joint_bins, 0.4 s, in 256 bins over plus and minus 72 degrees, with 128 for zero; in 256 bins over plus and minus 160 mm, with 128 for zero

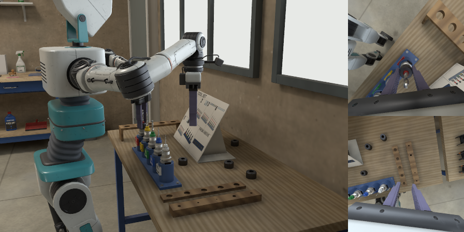R joints 115 84 -95 115 -79 107 -118, 350 -411 294, 0 0 -100, -50 -87 0, 40. L joints 93 40 -102 118 87 -80 -151, 380 142 142, 0 0 -100, 75 66 0, 42. Torso joints 399. Base. Camera -201 -1365 580, 44 87 -24, 89 -45 -1

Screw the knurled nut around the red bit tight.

128 128 128 128 128 128 128 80 128 128 128 128 128 128 105 107 127 128 128 128
